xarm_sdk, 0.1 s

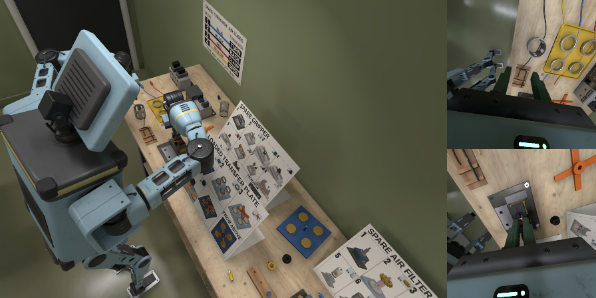R 463 43 126, 1 1 -100, 95 -31 0, 8. L 401 325 172, 1 0 -100, 98 -21 1, 41. Base. Camera -39 -719 1170, 45 42 -79, 73 -68 6
right.set_servo_cartesian([462.7, 42.8, 125.6, 179.8, -0.4, 71.9])
right.set_gripper_position(65)
left.set_servo_cartesian([400.7, 325.4, 171.9, 179.6, 0.2, 77.8])
left.set_gripper_position(320)
base.move(0.0, 0.0, 0.0)

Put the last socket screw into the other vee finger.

right.set_servo_cartesian([462.7, 42.8, 116.6, 179.8, -0.6, 71.7])
right.set_gripper_position(0)
left.set_servo_cartesian([400.8, 325.2, 171.9, 179.5, 0.3, 77.7])
base.move(0.0, -0.1, 0.0)
